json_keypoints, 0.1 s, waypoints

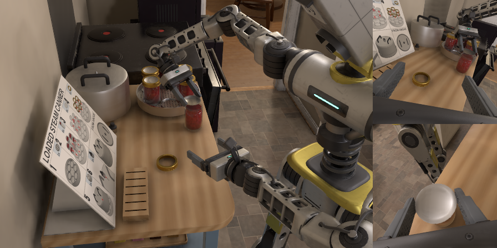R 144 -522 117, -18 78 -60, 98 22 0, 63. L 310 -202 178, 0 -98 -18, -100 0 0, 94. Base. Camera 840 490 891, -45 -67 -59, -83 55 1
{"right": {"points": [165.4, -614.9, 189.4, 103.6, -530.6, 117.2, 185.1, -512.4, 116.9]}, "left": {"points": [309.7, -84.2, 199.4, 252.9, -202.5, 178.3, 367.1, -202.2, 178.4]}, "base": [0.0, 0.0, 0.000]}

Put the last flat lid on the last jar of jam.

{"right": {"points": [163.8, -606.4, 182.7, 103.7, -521.4, 110.7, 181.7, -504.2, 110.4]}, "left": {"points": [310.6, -83.7, 198.7, 253.2, -201.7, 178.0, 367.4, -202.0, 177.8]}, "base": [0.0, -0.1, 0.000]}
